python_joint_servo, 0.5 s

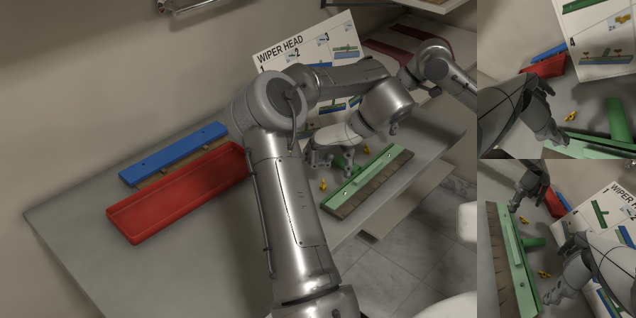R joints 71 48 -35 91 95 -86 -16, 695 -154 70, -1 0 -100, 33 95 0, 61, tips 10 -2 134, 16 103 135, 6 47 81, -11 44 71. L joints 123 31 -103 83 -80 98 -51, 589 24 70, 0 1 -100, -46 -89 0, 61, tips 10 1 134, 16 -105 136, 7 -47 80, -11 -43 71. Torso joints 445. Base. Camera -143 410 752, 76 -18 -63, -25 -97 -2
right.servo_j([1.247, 0.843, -0.604, 1.594, 1.654, -1.497, -0.274])
right.gripper.move(0.061)
right.move_thumb(0.010, -0.002, 0.134)
right.move_index(0.016, 0.103, 0.135)
right.move_middle(0.006, 0.047, 0.081)
right.move_ring(-0.011, 0.044, 0.071)
left.servo_j([2.145, 0.549, -1.801, 1.445, -1.395, 1.712, -0.898])
left.gripper.move(0.061)
left.move_thumb(0.010, 0.001, 0.134)
left.move_index(0.016, -0.105, 0.136)
left.move_middle(0.007, -0.047, 0.080)
left.move_ring(-0.011, -0.043, 0.071)
torso.move(0.445)
base.move(0.000, 0.000, 0.000)

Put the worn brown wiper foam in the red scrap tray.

right.servo_j([1.184, 0.943, -0.595, 1.733, 1.545, -1.438, -0.018])
right.gripper.move(0.033)
right.move_thumb(0.014, 0.018, 0.134)
right.move_index(0.016, 0.082, 0.135)
left.servo_j([2.167, 0.645, -1.763, 1.663, -1.452, 1.639, -0.937])
left.gripper.move(0.032)
left.move_thumb(0.014, -0.020, 0.134)
left.move_index(0.016, -0.085, 0.135)
